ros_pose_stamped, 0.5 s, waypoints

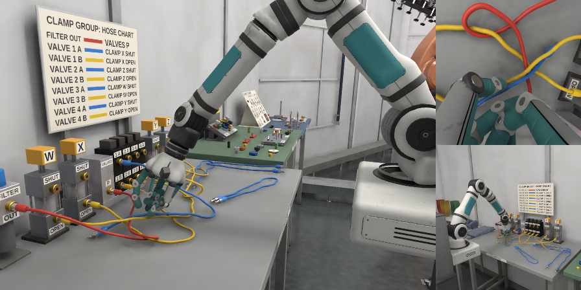R 642 166 54, 33 32 -89, 86 -49 14, 26, tips 0 -18 147, -20 6 93, 16 22 147, -11 15 147, 12 4 124. Base. Camera 159 806 393, 40 -89 -22, -91 -41 1
pose: {position: {x: 0.6418, y: 0.1664, z: 0.0536}, orientation: {x: -0.831, y: -0.504, z: -0.229, w: 0.053}}
gripper: {position: 0.0259}
thumb: {thumb_x: 0.0000, thumb_y: -0.0179, thumb_z: 0.1467}
index: {index_x: -0.0200, index_y: 0.0062, index_z: 0.0933}
middle: {middle_x: 0.0156, middle_y: 0.0217, middle_z: 0.1466}
ring: {ring_x: -0.0106, ring_y: 0.0147, ring_z: 0.1469}
little: {little_x: 0.0120, little_y: 0.0036, little_z: 0.1242}
base: {forward: 0.0000, left: 0.0000, turn_left: 0.000}

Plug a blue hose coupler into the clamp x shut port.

pose: {position: {x: 0.6415, y: 0.1664, z: 0.0439}, orientation: {x: -0.831, y: -0.504, z: -0.230, w: 0.053}}
thumb: {thumb_x: 0.0000, thumb_y: -0.0173, thumb_z: 0.1461}
index: {index_x: -0.0200, index_y: 0.0062, index_z: 0.0934}
middle: {middle_x: 0.0153, middle_y: 0.0213, middle_z: 0.1467}
ring: {ring_x: -0.0106, ring_y: 0.0148, ring_z: 0.1469}
little: {little_x: 0.0123, little_y: 0.0038, little_z: 0.1240}
base: {forward: 0.0001, left: -0.0001, turn_left: 0.000}
